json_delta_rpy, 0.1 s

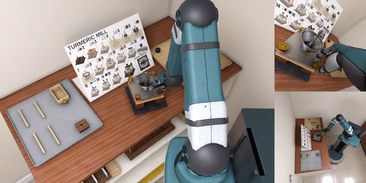R 136 -463 105, 0 0 -100, 13 -99 0, 1, tips 1 35 125, 29 58 125, 7 44 72. Base. Camera 223 281 1029, 2 -62 -78, -100 -2 -1

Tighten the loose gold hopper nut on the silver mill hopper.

{"arm": {"grip": 0.00, "thumb": {"thumb_x": 2.4, "thumb_y": -3.4, "thumb_z": 1.0}, "index": {"index_x": -0.3, "index_y": 1.3, "index_z": 0.6}}}
